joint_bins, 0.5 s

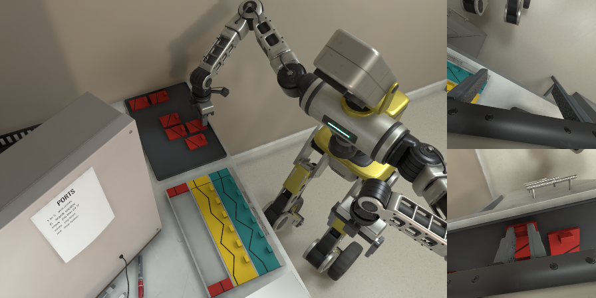R joints 59 115 -81 124 90 -67 30, 225 -473 29, 1 0 -100, 33 94 0, 21. L joints 102 60 -76 130 -70 104 -107, 309 209 197, 0 0 -100, 0 100 0, 110. Torso joints 298. Base. Camera 872 309 1176, -42 -44 -80, -72 69 1

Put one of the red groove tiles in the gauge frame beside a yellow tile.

132 122 153 137 137 103 144 0 128 128 128 128 128 128 128 255 128 128 128 128
